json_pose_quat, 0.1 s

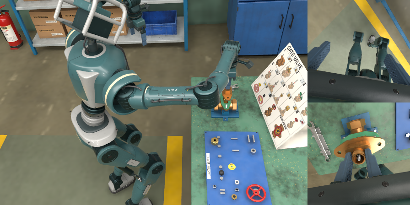R 521 -291 176, 0 0 -100, -59 -80 0, 26. L 314 161 286, 0 0 -100, 0 -100 0, 110. Base. Camera -250 -1054 1196, 31 62 -72, 84 -53 -9
{"right": {"position": [0.521, -0.291, 0.176], "rotation": [0.001, -0.950, 0.313, 0.000], "gripper": 0.026}, "left": {"position": [0.314, 0.161, 0.286], "rotation": [0.001, -1.000, -0.001, 0.000], "gripper": 0.110}, "base": [0.000, 0.000, 0.000]}

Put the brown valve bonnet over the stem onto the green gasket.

{"right": {"position": [0.520, -0.289, 0.169], "rotation": [0.000, -0.950, 0.313, -0.001], "gripper": 0.000}, "left": {"position": [0.314, 0.161, 0.287]}}
